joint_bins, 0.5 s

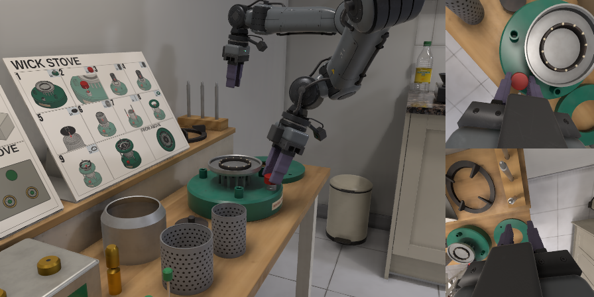R joints 2 -2 9 96 -2 -90 -10, 469 -291 259, 14 1 -99, 7 -100 0, 32. L joints -16 -8 -55 66 65 -45 44, 192 24 86, 26 27 -93, 71 -70 0, 35. Torso joints 745. Base. Camera -135 834 400, 48 -83 -27, -87 -50 0

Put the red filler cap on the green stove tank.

128 128 128 128 128 128 128 86 130 151 111 139 100 130 111 81 128 128 128 128
